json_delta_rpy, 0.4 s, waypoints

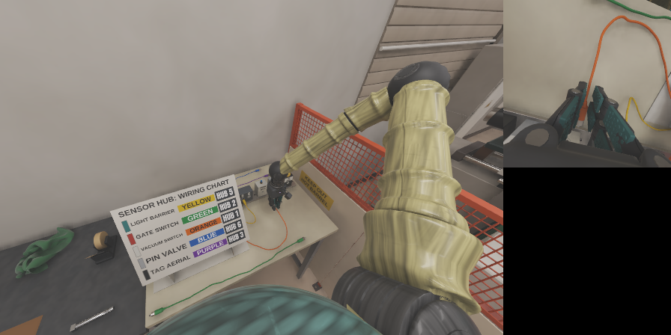R 569 -373 959, -3 1 -100, -2 100 1, 14. Base. Camera 127 -37 1679, 69 -32 -65, -42 -91 0

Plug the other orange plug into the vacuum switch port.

{"arm": {"position": {"x": 58.7, "y": -10.8, "z": -31.1}, "rotation": {"roll": -0.2, "pitch": -3.1, "yaw": -1.9}, "grip": 0.00}}
